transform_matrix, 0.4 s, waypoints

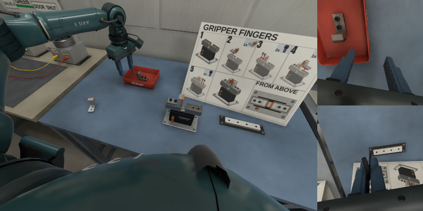R 372 -275 1107, 0 0 -100, -8 100 0, 5. L 533 307 945, 0 0 -100, -95 31 0, 50. Base. Head 17 50. Camera 103 23 1280, 62 19 -76, 29 -96 0
right matrix: -0.997 -0.079 -0.002 0.372 -0.079 0.997 0.003 -0.275 0.002 0.003 -1.000 1.107; gripper: 0.005
left matrix: -0.308 -0.952 0.004 0.533 -0.952 0.308 0.000 0.307 -0.001 -0.004 -1.000 0.945; gripper: 0.050
base: 0.000 0.000 0.000
head: 0.296 0.870

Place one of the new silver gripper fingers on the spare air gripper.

right matrix: -0.997 -0.079 -0.002 0.372 -0.079 0.997 0.002 -0.275 0.001 0.002 -1.000 1.107; gripper: 0.000
left matrix: -0.694 -0.720 -0.004 0.444 -0.720 0.694 -0.004 0.348 0.005 0.000 -1.000 0.950
